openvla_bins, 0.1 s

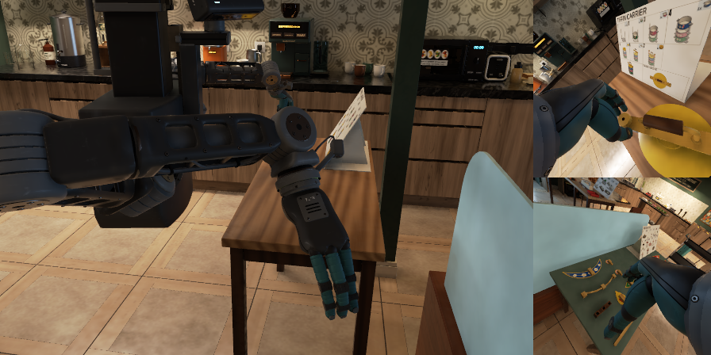R 95 150 651, 13 90 42, 27 38 -89, 96, tips 15 -12 123, 21 106 124, 4 106 125, -13 107 122. L 73 -232 1785, -1 93 37, -47 33 -82, 34, tips 15 -22 125, 24 -71 125, 6 -71 125, -10 -40 66. Base. Camera 1438, 0 -93 -38

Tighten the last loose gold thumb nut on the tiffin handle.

128 128 128 128 128 128 255 128 128 128 128 128 128 128 128 128 128 128 128 128 128 128 128 110 120 89 128 128 128 128 128 128 128 128 128 128 128 128 128 128 128
